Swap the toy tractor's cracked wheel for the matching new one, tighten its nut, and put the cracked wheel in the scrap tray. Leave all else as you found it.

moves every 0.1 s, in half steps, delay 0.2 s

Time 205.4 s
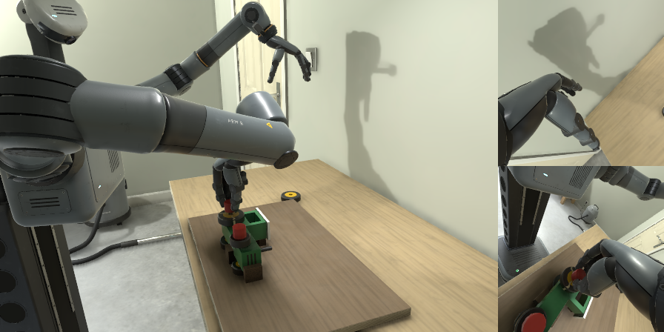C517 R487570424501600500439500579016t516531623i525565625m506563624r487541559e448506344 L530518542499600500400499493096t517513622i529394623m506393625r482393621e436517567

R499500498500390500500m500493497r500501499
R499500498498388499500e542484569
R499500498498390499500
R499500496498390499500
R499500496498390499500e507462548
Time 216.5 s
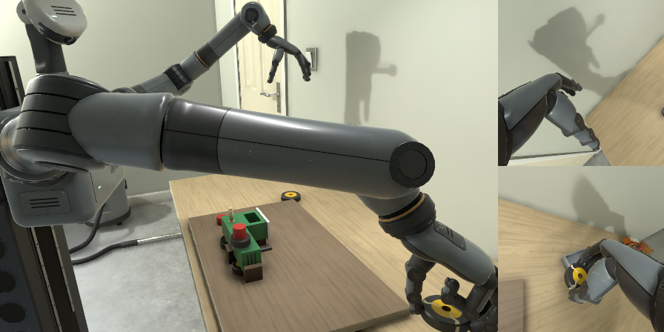C517 R563578344499600500591501459050t517511623i526578625m506576624r486542557e452511345 L530518542499600500400499493096t517513622i529394623m506393625r482393621e436517567

R543514459
R525506480499502496500
hold
hold
hold
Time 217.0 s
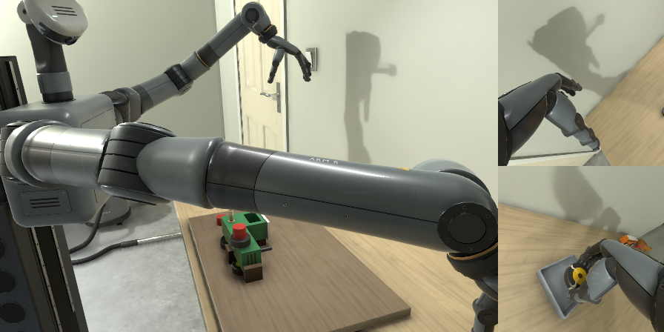C517 R575581331500600500589500455050t517511623i526578625m506576624r486542557e466527357 L530519542499600500400499493096t517513622i529394623m506393625r482393621e436517567

hold
hold
hold
R501498502
hold
hold
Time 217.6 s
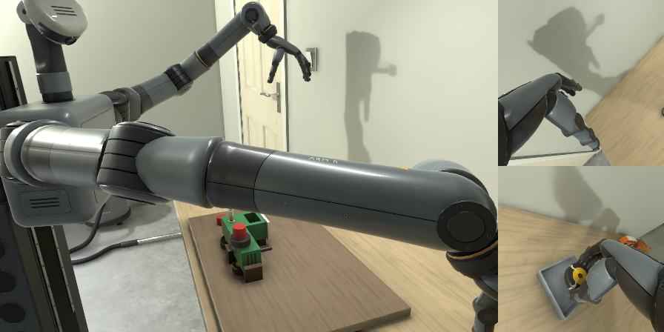C517 R575581332501600500589499455050t517511623i526578625m506576624r486542557e466526357 L530518542499600500400499493096t517513622i529394623m506393625r482393621e436517567

hold
R497520497
R495538494
R497550495
R501548498
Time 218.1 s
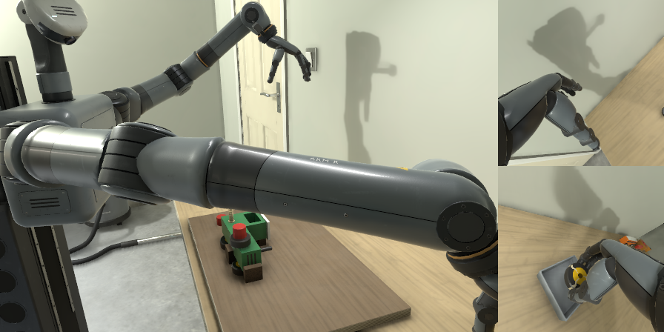C517 R575582332501600499589499455050t517511623i526578625m506576624r486542557e466527357 L530518542499600500400499493096t517513622i529394623m506393625r482393621e436517567

R499544498
R498534499
R500520500
hold
hold
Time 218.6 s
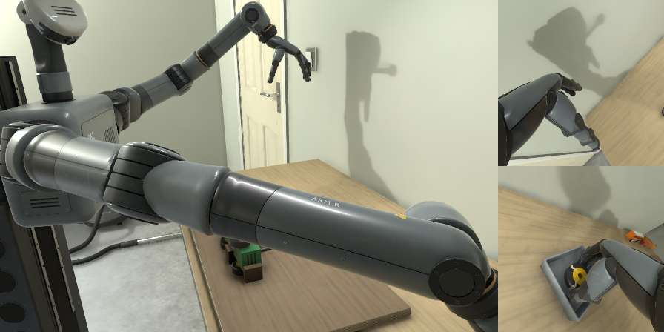C517 R575594331501600500589499455050t517511623i526578625m506576624r486542557e467533357 L530518542499600500400499493096t517513622i529394623m506393625r482393621e436517567

hold
R500502500499502502500t500513499i500494499m500494499
Rt500504500i500498500m500498500
R500500500500502500500t500499500i500501500m500501500
R498494499t500499500m500501500
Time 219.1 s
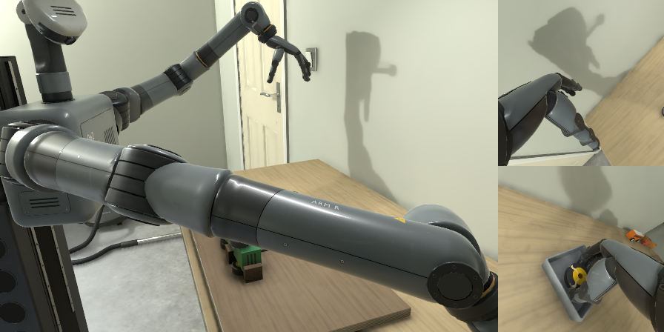C517 R575595331501600499589499454050t516510623i526578625m506576624r486542557e467534358 L530518542499600500400499493096t517513622i529394623m506393625r482393621e436517567

R498466499t501499500i500502500m500502500
R498436506t501498500i500502500m500503500
R489422538500498500500t500495500i501507500m500507500r500499502
R476430574500496500500t500493500i501509500m500511500r500499505
R468458601500494500500t500496500r500498506e468420480
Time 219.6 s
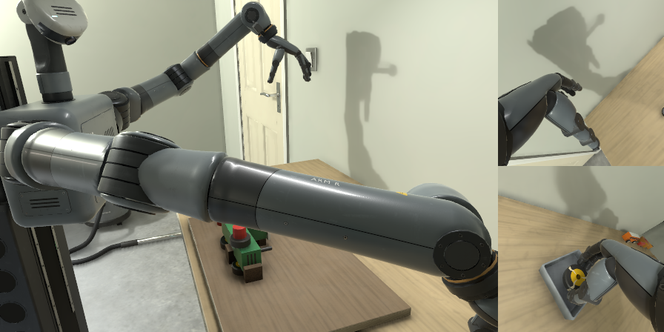C517 R574584334501600499589499454059t517507623i527583625m506581625r487542557e464525355 L530518542499600500400499493096t517513622i529394623m506393625r482393621e436517567

R464486616501492502500t500499500r500499506
R461502624501492502500r500499505
R463504625499492502500t500501500r500500503
R463502625499492502500r500500502
R461502624501492502500
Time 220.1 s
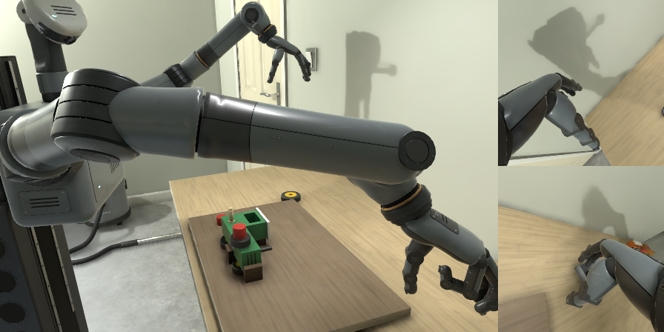C517 R565579362501600499591499459070t517503623i527589625m506590625r487540565e458511352 L530518542499600500400499493096t517513622i529394623m506393625r482393621e436517567

R461502624502492501500e509470528
R461502624500492500500
R463502625499492502500
R464502623501492502500
R464502621502492501500
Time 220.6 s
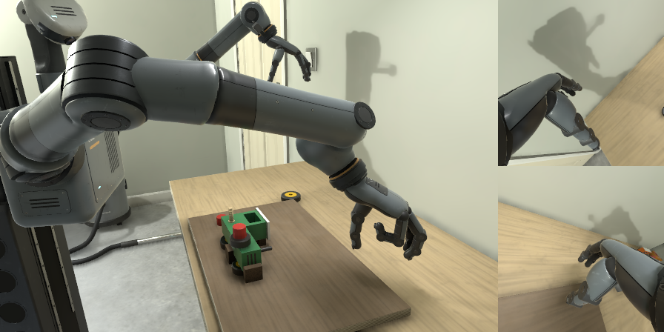C517 R555580395501600499594498466070t517503623i527589625m506590624r487540567e459502358 L530518542499600500400499493096t517513622i529394623m506393625r482393621e436517567

R462502622500492500500
R461500624499492502500e525482564
R461500624499492502500
R464502623500494500500
R464502623500492500500
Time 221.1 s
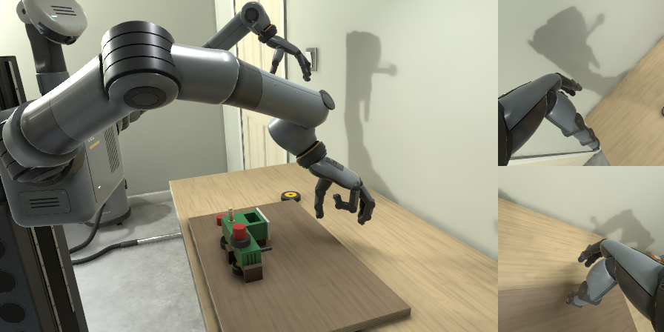C517 R545580429500600500596499473070t517503623i527589625m506590624r487540567e465498371 L530518542499600500400499493096t517513622i529394623m506393625r482393621e436517567

R462502620500492500500
R462502622500492500500
R464502623500492500500
R464502623502492501500
R462502622502492501500e501510590
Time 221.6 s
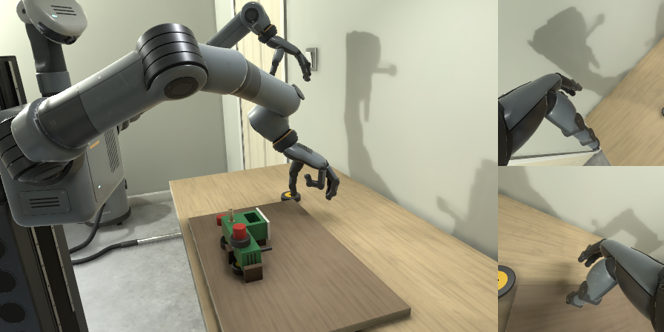C517 R534581462500600499598499480070t517503623i527589625m506590624r487540567e471498392 L530518542499600500400499493096t517513622i529394623m506393625r482393621e436517567

R465504613501492498500
R474520582501494498500
R485534545
R495526517
R499510504
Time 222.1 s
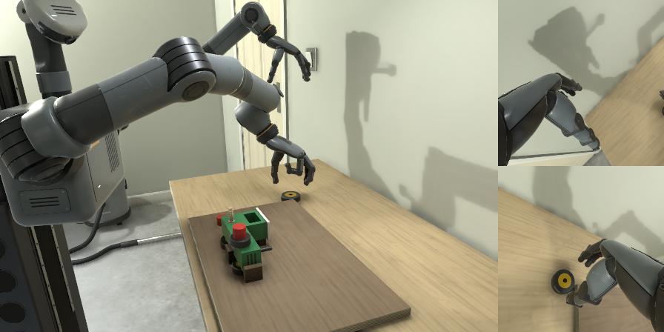C517 R525584490501600499599499486070t517503623i527589625m506590624r487540567e471502415 L529518542499600500400499493096t517513622i529394623m506393625r482393621e436517567

hold
hold
hold
hold
R501498498
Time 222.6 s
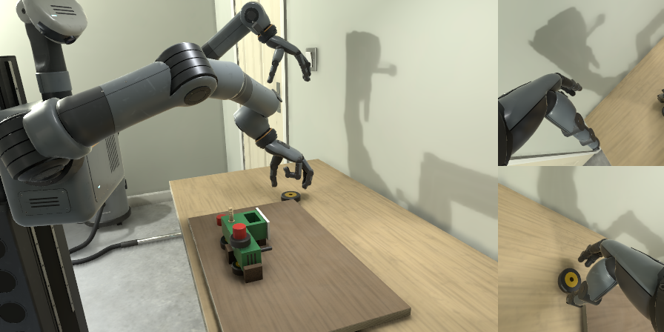C517 R525587491501600500599499486070t517503623i527589625m506590624r487540567e472504417 L530518542499600500400499493096t517513622i529394623m506393625r482393621e436517567

R499498496
hold
hold
hold
R501518502t500506500i500495500m500495500
R501536504
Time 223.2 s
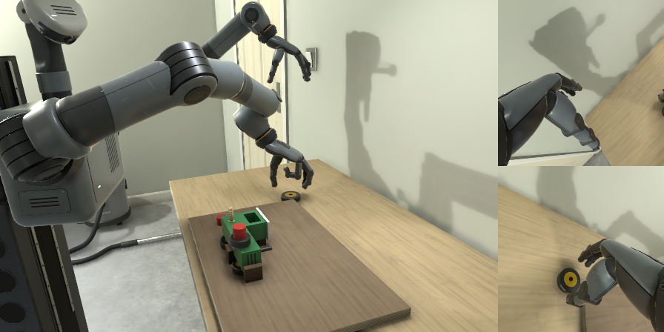C517 R525586491501600500599499486070t517503623i527589625m506590624r487540567e472504417 L530518542499600500400499493096t517513622i529394623m506393625r482393621e436517567

R501544502t500505500i500495500m500495500
R501538502t500505500i500495500m500495500
R499528502t500505500i500495500m500495500
R500518500t500504500i500495500m500495500
Rt501500500i500499500m500499500
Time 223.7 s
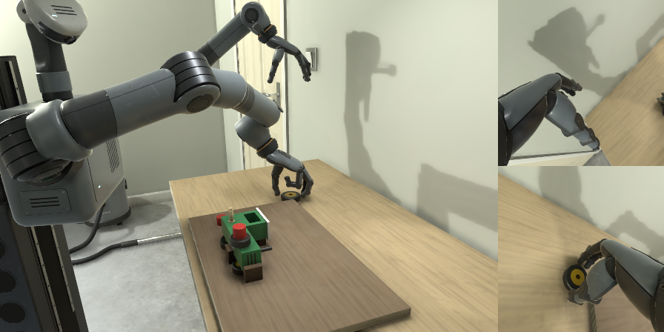C517 R525595492501600500599499486057t517510623i527583625m506583625r487540567e473509419 L530519542499600500400499493096t517513622i529394623m506393625r482393621e436517567

Rt500506500i500498500m500498500r500500499
Rt501513499i500495500m500495499r500500497
R498504499499498502500t501517498i500493499m500493498
Rr500500497
R498500499500500500500t501516498i499490499m500491499r500500497
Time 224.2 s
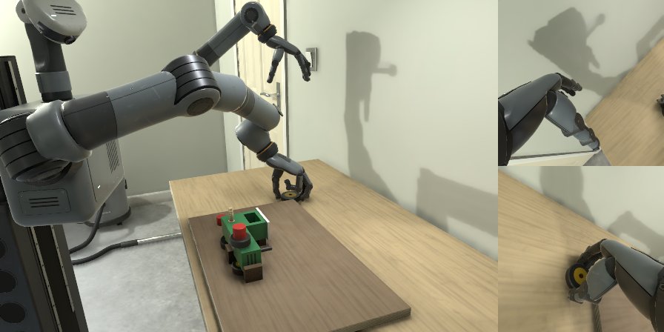C517 R525596492501600500599499486052t517512624i527581625m506581624r487540565e473510419 L530518542499600500400499493096t517513622i529394623m506393625r482393621e436517567

R499476498r500500497
R497446491r500500497
R479428465
R461428434i499492499r500501497
R450436414
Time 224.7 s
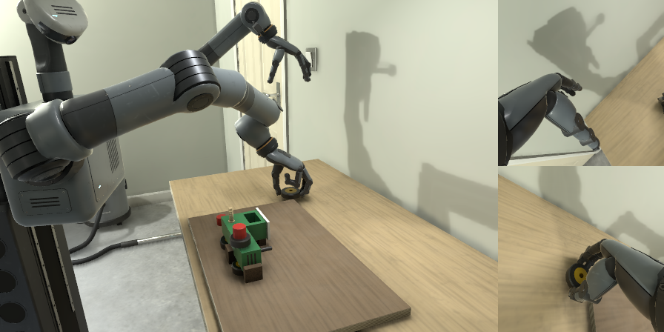C517 R525591491501600500599499487050t517513623i527580625m506580625r487540561e472506417 L530519542499600500400499493096t517513622i529394623m506393625r482393621e436517567

R446442409
R444446406r500501499
R444448406e457450406
R445452404e449458404
R443456404e444470400
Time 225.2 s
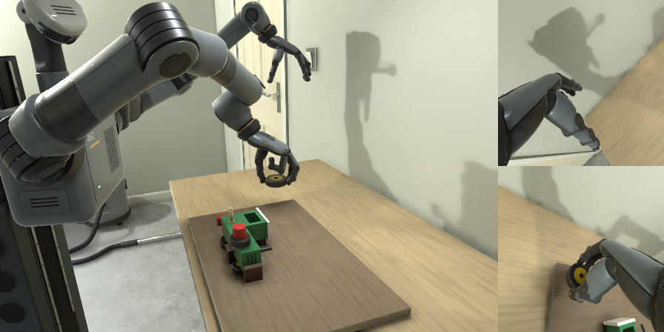C517 R513574469502600500599498487050t517513623i527580625m506580625r487541557e466489394 L530518542499600500400499493096t517513622i529394623m506393625r482393621e436517567

R441466401e439482396
R441476397e433496395
R441484397e429510396
R443490404e424522398
R452496421e433528418
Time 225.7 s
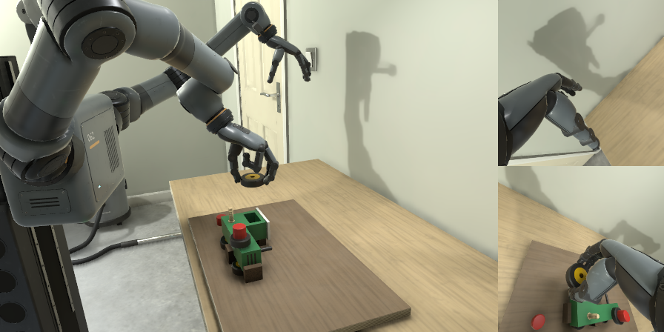C517 R497564443502600500599498487050t517513623i527580625m506580625r487542557e450482366 L530518542499600500400499493096t517513622i529394623m506393625r482393621e436517567

R466498444
R484498470
hold
R500500500
hold
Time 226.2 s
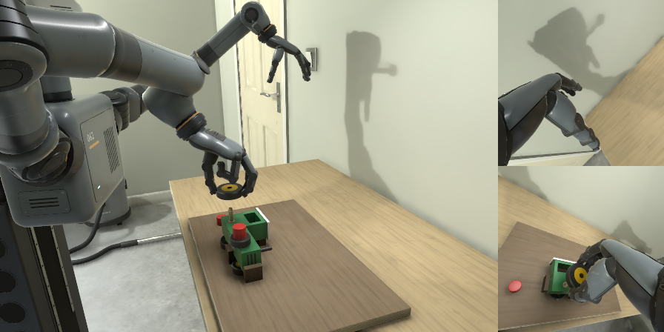C517 R487562425501600500599499487050t517513623i527580625m506580625r487542557e435488346 L530518542499600500400499493096t517513622i529394623m506393625r482393621e436517567

R500502500
R498516499
R499528502
R499532502
R499528502
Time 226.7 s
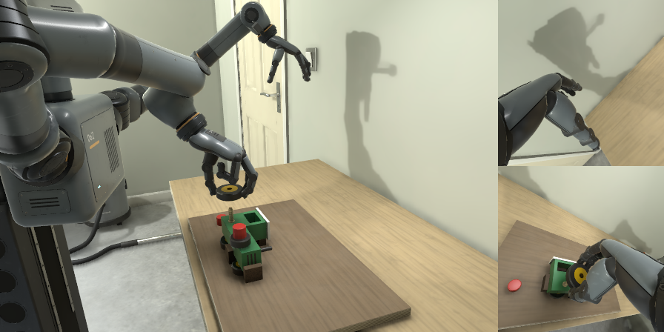C517 R487563425501600500599499486050t517513623i527580625m506580625r487542557e436488347 L530518542499600500400499493096t517513622i529394623m506393625r482393621e436517567

R499522502
R500516500
R500510500
R498510499
hold
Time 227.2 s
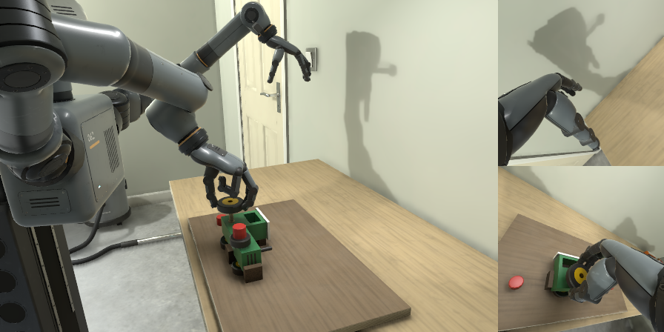C517 R487570425501600500599499486050t517513623i527580625m506580625r487542557e439489349 L530518542499600500400499493096t517513622i529394623m506393625r482393621e436517567

R500502500
hold
hold
R500514500
R500528500
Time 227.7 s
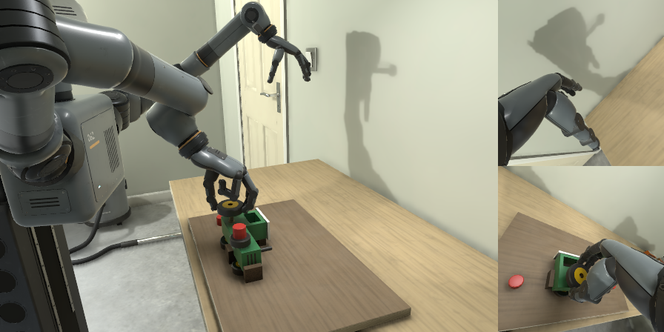C517 R487572425501600500599499486050t517513623i527580625m506580625r487542557e440489349 L530518542499600500400499493096t517513622i529394623m506393625r482393621e436517567

R500528500e513498512
R500520500
R498512499
hold
hold
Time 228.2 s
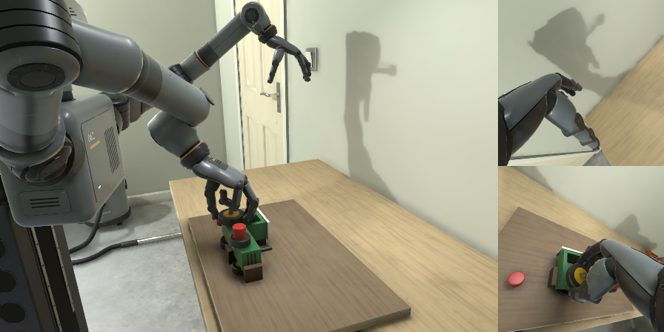C517 R487577425501600500599499487050t517513623i527580624m506580625r487542557e443489351 L530519542499600500400499493096t517513622i529394623m506393625r482393621e436517567

hold
Rt500508499i500496500m500495499
R500500500t500501500i500500501m500499500
R500500500500502500500t500499500i500501500m500501500
R500494500t500499500i500501500m500502500
R499472502t500498500i500502499m500502500
R498450508500498500500t500498500i500503500m500503500
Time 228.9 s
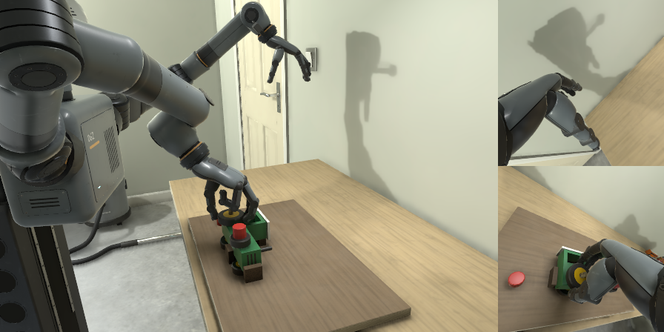C517 R487577425501600500599499486054t516511623i527581625m506582625r487542557e443489351 L530518542499600500400499493096t517513622i529394623m506393625r482393621e436517567

R488440532500484500500t500496500i500504500m500504500r500499504
R481446559500468500500m500503500r500499505
R476478581499458502500r500499505e519476535
R476516589499456502500t501500500r500499505e540478554
R480554575500462500500r500499504e554492558
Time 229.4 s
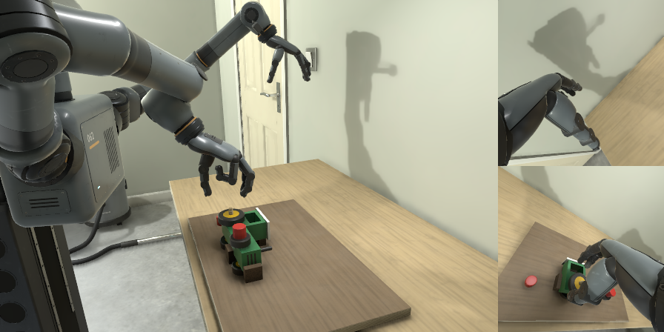C517 R484565434501600500600499502062t516507623i527586625m506586625r487541561e440486351 L530518542499600500400499493096t517513622i529394623m506393625r482393621e436517567

R483576551502472501500r500500503e557506554
R489570530502482501500e548510543
R493552517502490501500e535512531
R496530507
R498510501
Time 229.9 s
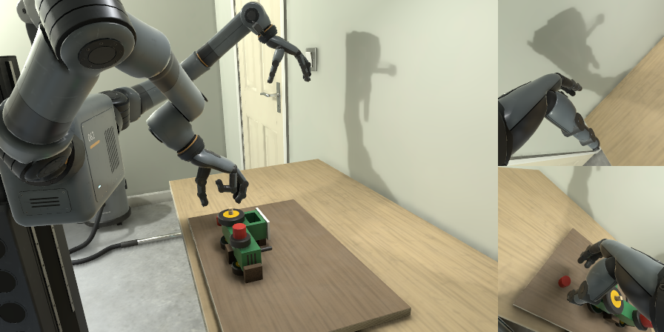C517 R479580449501600499596500529062t517508623i527586625m506586625r487540566e453484366 L530519542499600500400499493096t517513622i529394623m506393625r482393621e436517567

hold
hold
R500516500t500504500i500497500m500497500
R498534501t500509500i499492500m500492500
R495540503t500512500i499488500m500488500
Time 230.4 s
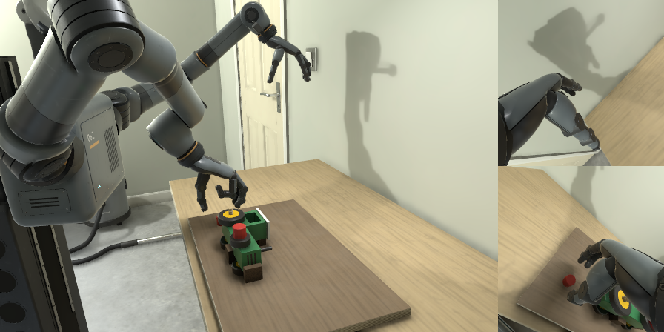C517 R479582450501600500596500529062t517508623i527586625m506586625r487540566e455486368 L530518542499600500400499493096t517513622i529394623m506393625r482393621e436517567

R498536501t500511500i499488500m500488500
R498526499t500510500i499488500m500487500
R498516499t500509500i499488500m500487500
Rt500509500i499489500m500488500
R500502500t500510500i499494500m500494500
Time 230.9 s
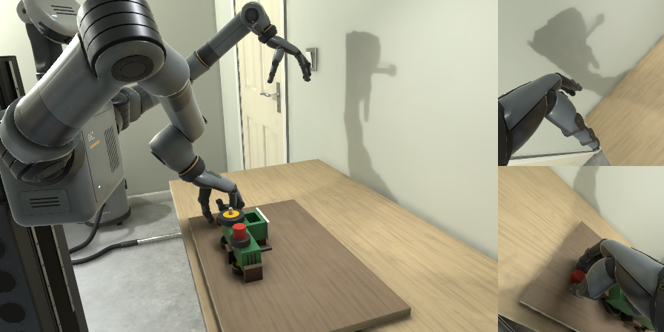C517 R478591450500600499596500530029t517523624i525568625m506569625r487540566e460489372 L530518542499600500400499493096t517513622i529394623m506393625r482393621e436517567

Rt500501499i500498499m500499499
Rt501508497i500496498m500497497r500500498
Rt502515495i499492497m500493496r500500497
R501496498t502516495i499491497r500500497
R501472498t502517495i499490497m500492497r500500497
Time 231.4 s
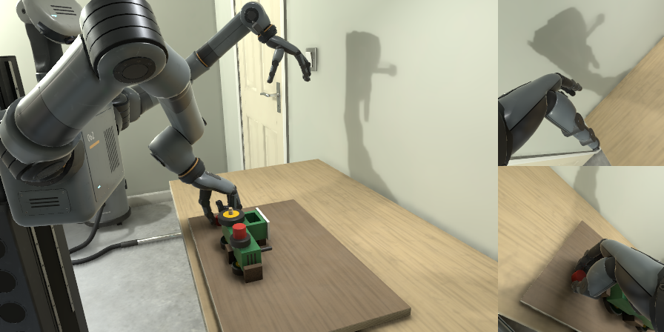C517 R478592450500600499596500529018t517527623i525563625m506561624r487540565e461490372 L530518542499600500400499493096t517513622i529394623m506393625r482393621e436517567

R501444498r500500497
R504418487500494500500i499489497r500500497e441470445
R508402471500488500500r500500497
R515404450500482500500
R521422429500474500500r500501498
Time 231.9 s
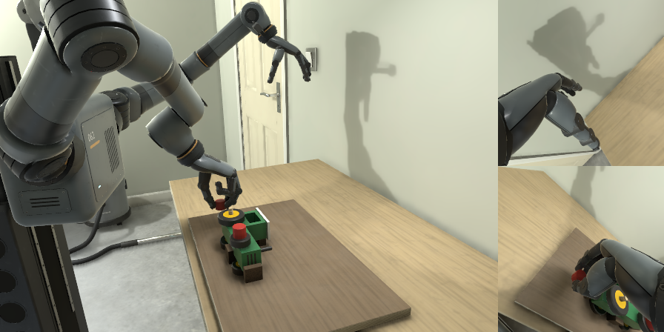C517 R479578448501600499595499532017t517528623i525562625m506561624r487540560e454485366 L530519542499600500400499493096t517513622i529394623m506393625r482393621e436517567

R528452412502468501500
R532484407501466502500
R525508428499474502500m500493498r500501499
R514520460498484499500
R504516487
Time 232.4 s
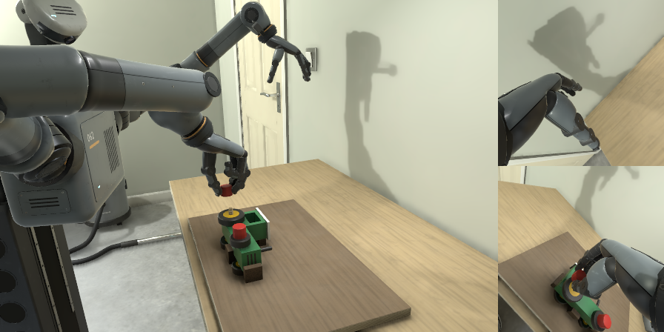C517 R486564428500600501584499555017t517528623i525562625m506560624r487541558e428498337 L530518542499600500400499493096t517513622i529394623m506393625r482393621e436517567

R501506498
hold
hold
R500504500
R501506502
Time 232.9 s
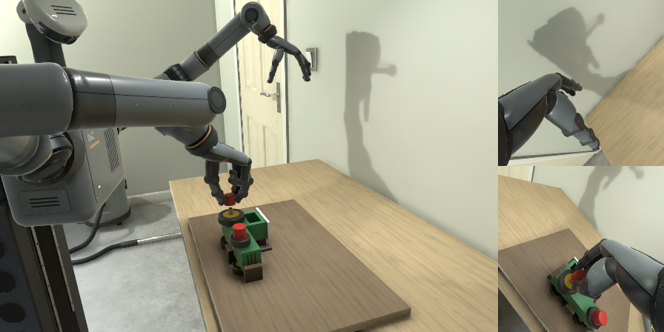C517 R487567425501600500581500559017t517528623i525562625m506560625r487542557e424502334 L530518542499600500400499493096t517513622i529394623m506393625r482393621e436517567

R499510502
R500514500
R500514500
R500510500
hold
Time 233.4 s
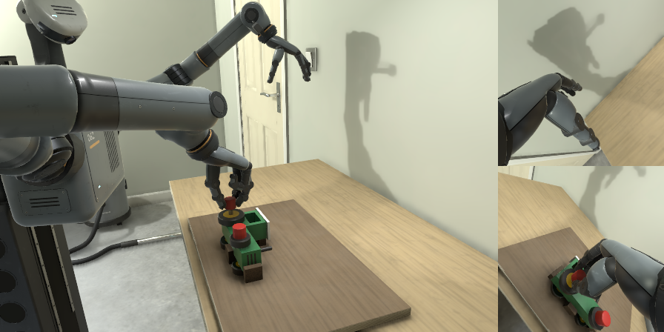C517 R487570425501600499581500559017t517528623i525562625m506560625r487542557e425502334 L530518542499600500400499493096t517513622i529394623m506393625r482393621e436517567

hold
R500502500500514500500
R500502500500534500500
R500502500500554500500e524468524
R500502500499572502500
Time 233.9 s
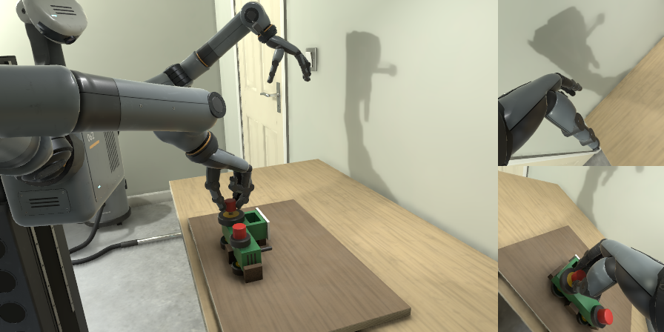C517 R487570425501600500585499552017t517528623i525562625m506560624r487542557e426502334 L530518542499600500400499493096t517513622i529394623m506393625r482393621e436517567

R500502500498590501500
R501502498498602499500
R501502498498608499500e583440602
R501502498498610499500
R501502498498612499500e571470606
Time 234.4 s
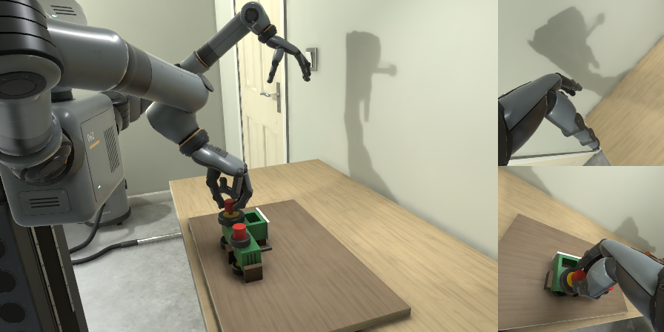C517 R487570425500600501597500478016t517528623i525562625m506560624r487542557e439490347 L530518542499600500400499493096t517513622i529394623m506393625r482393621e436517567

R501502498498612499500
R501502498498612499500
R501502498498612501500e543512561
R501502498499612502500
R499502498500612500500
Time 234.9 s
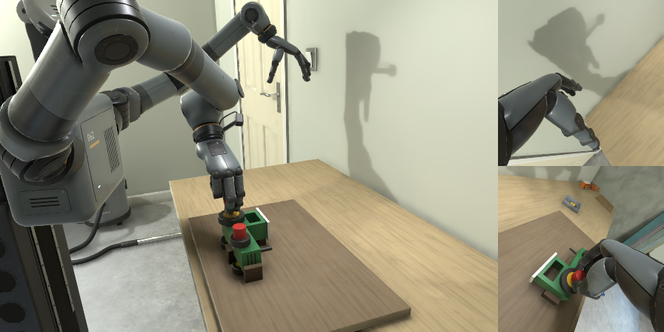C517 R487570424501600500530500405017t517528623i525562625m506560624r487542557e456484371 L530518542499600500400499493096t517513622i529394623m506393625r482393621e436517567

R499502498500612500500e522524509
R499502498500612500500
R499502498500612500500
R499502498500612500500e499520468
R499502498500612500500
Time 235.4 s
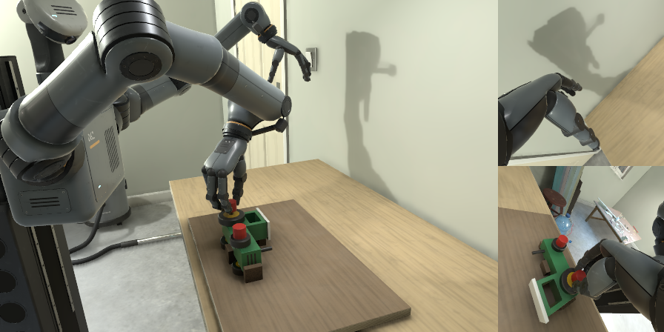C517 R487571424501600500433501426016t516528623i525562625m506560624r487542557e463489377 L530519542499600500400499493096t517513622i529394623m506393625r482393621e436517567

R498502499502612501500
R498502499502612501500
R498502499502612501500
R498502499502612501500
R498502499500612500500e439526415
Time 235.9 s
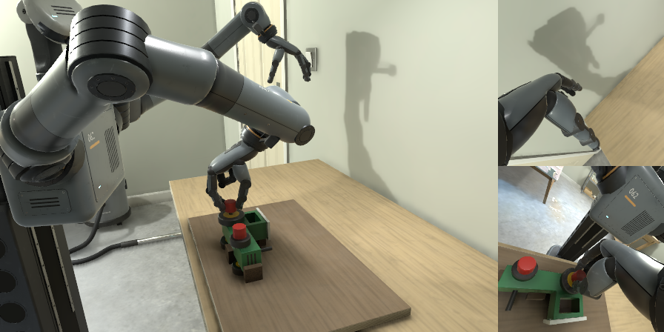C517 R486571424501600499402501521016t516528623i525562625m506560624r487542557e459494364 L530518542499600500400499493096t517513622i529394623m506393625r482393621e436517567

R500502500500612500500
R500502500502612501500t504517495m500494497r500501499e420526424
R498502499502612501500
R498502499502612501500e418526445
R500500500501602498500
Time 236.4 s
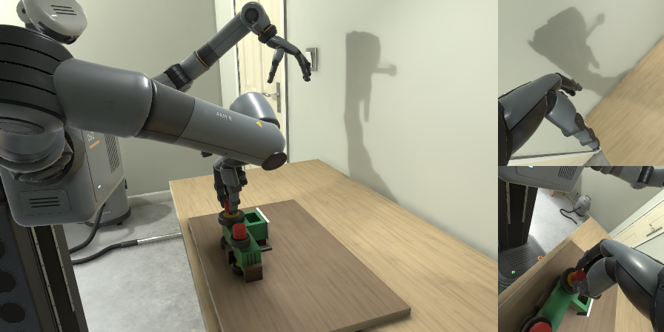C517 R487571425501600499469501595016t517528623i525562625m506560624r486543556e443499344 L530518542499600500400499493096t517513622i529394623m506393625r482393621e436517567

R500500500501588498500
R499500502502572499500
R499500502502542499500
hold
hold
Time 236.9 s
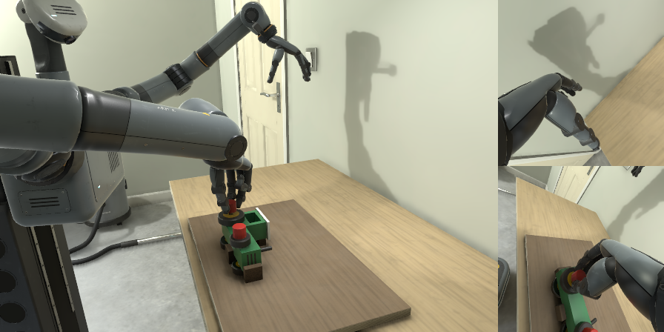C517 R487571425501600500547500588016t517528623i525562625m506560624r486543556e427503334 L530518542499600500400499493096t517513622i529394623m506393625r482393621e436517567

R498498499t503515496i499490497m500495498
R499498498t501507499i500496499m500498500
R501498498499498502500t500499500i500500499m500500499
R501498498499496502500t500499500i500501500m500501500
R501498498500484500500t500498500i500501500m500501500
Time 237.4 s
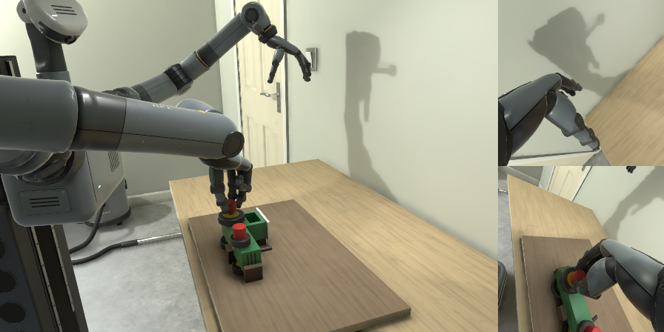C517 R487571424501600500549500587018t517528623i525563625m506561625r486543556e425503334 L530519542499600500400499493096t517513622i529394623m506393625r482393621e436517567

R498498499500466500500t500498500i500502500m500502500
R498500499500436500500t500496500i500503500m500504500e532514505
R501502498500412500500t500495500i501508499m500510499r500498504
R502502499500398500500t500498500i501506499m500510499r500497506
R502500501500392500500i500503500m500507500r500498507
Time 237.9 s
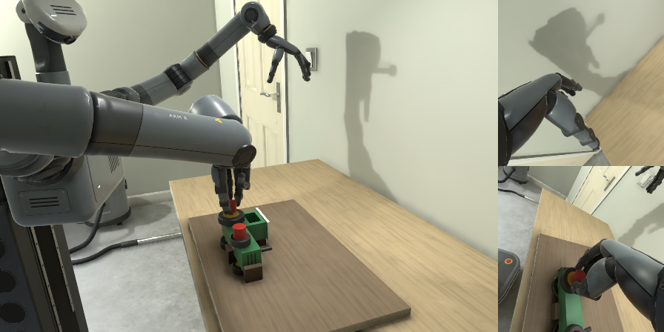C517 R486571424500600499515501599026t517524623i525567625m506565625r486543556e429504335 L529518542499600500400499493096t517513622i529394623m506393625r482393621e436517567

R499500502500390500500m500501500r500499506
R499500502500390500500r500500504
R500500500500390500500m500498500e578496569
R501500498500388500500m500499501r500500501
R502500501498390499500r500500501e559488576
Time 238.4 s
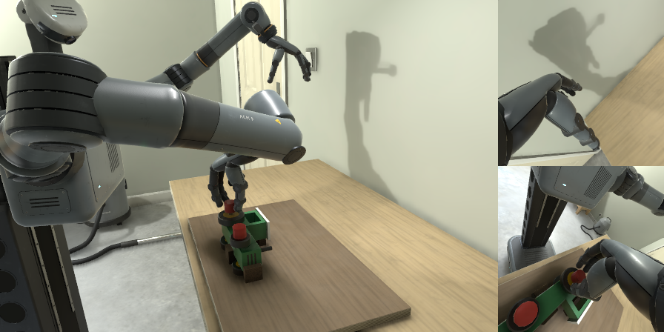C517 R487571424501600500424500564033t517522623i526572625m506572624r487540566e450506346 L530518542499600500400499493096t517513622i529394623m506393625r482393621e436517567

R502502501496388499500
R501500498497388497500e537484565
R501500498499390498500
R501500498499390498500e515478548
R501500498499390498500e501458546
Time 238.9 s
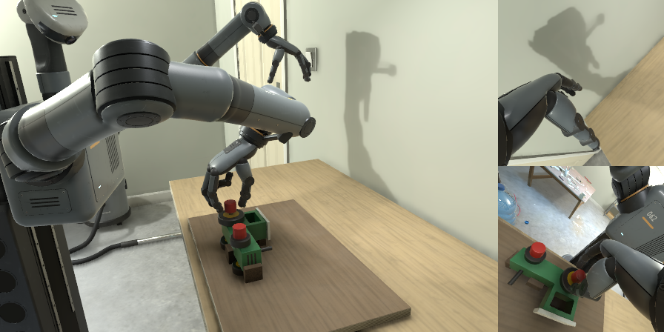C517 R487571425500600501406500466033t517522623i526571625m506572625r487540567e464503364 L530519542499600500400499493096t517513622i529394623m506393625r482393621e436517567

R501498498497390497500e487444538
R500498500499388498500e476438531
R501500498499388498500e471448508
R501500498499388498500
R501500498500390500500
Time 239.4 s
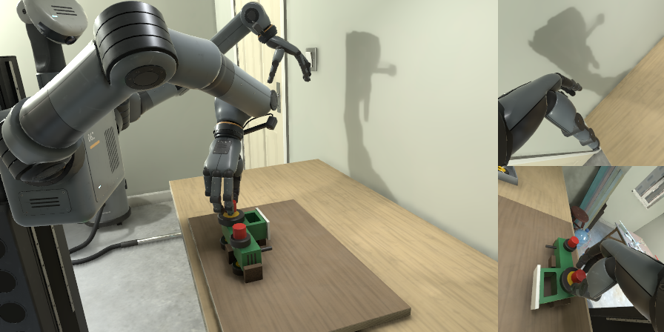C517 R487571425500600500482500402033t517522623i526571625m506572625r487540567e464492375 L530518542499600500400499493096t517513622i529394623m506393625r482393621e436517567

R501498498500392500500e457484448
R501498498501390498500
R498498499500388500500
R498500499500390500500
R500500500502392501500
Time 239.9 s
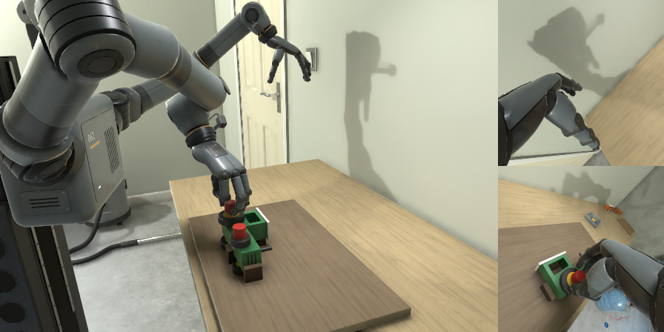C517 R487571424500600500576499435033t517522623i526571625m506572625r487540567e453487364 L530519542499600500400499493096t517513622i529394623m506393625r482393621e436517567

R500500500502396501500
R498500499502404501500
R500500500502412501500
R501500498502418501500
R502498499502438499500
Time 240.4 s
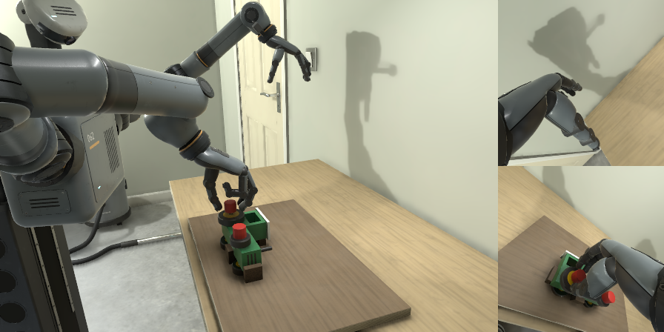C517 R486571424500600499596500526033t517522623i526571625m506572625r487540567e433498339 L530518542499600500400499493096t517513622i529394623m506393625r482393621e436517567

R504498499504470499500
hold
hold
hold
hold
